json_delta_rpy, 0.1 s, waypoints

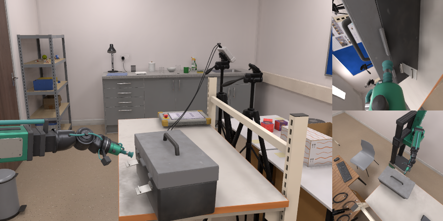R 289 -635 149, 11 -90 -43, -5 43 -90, 40. Camera -776 -599 594, 96 -15 -25, -16 -99 0

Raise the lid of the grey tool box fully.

{"arm": {"position": {"x": -7.0, "y": -2.8, "z": 1.2}, "rotation": {"roll": -4.7, "pitch": -0.4, "yaw": -0.1}}}
